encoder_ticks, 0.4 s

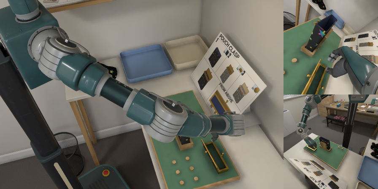R joints 52 59 -87 54 -42 55 75, 491 -394 106, 0 0 -100, 32 95 0, 22, tips 15 28 124, 24 65 125, 6 65 125, -10 40 66, -21 39 60. Torso joints 906. Base. Camera -58 -823 1066, 34 61 -72, 82 -57 -9
2640,2717,1057,2660,1568,2677,2901,22,15,28,124,24,65,125,6,65,125,-10,40,66,-21,39,60,906,0,0,2048

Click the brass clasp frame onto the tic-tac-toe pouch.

2610,2682,1066,2607,1584,2676,2865,22,15,28,124,23,66,125,6,65,125,-10,40,66,-21,39,60,906,0,0,2048
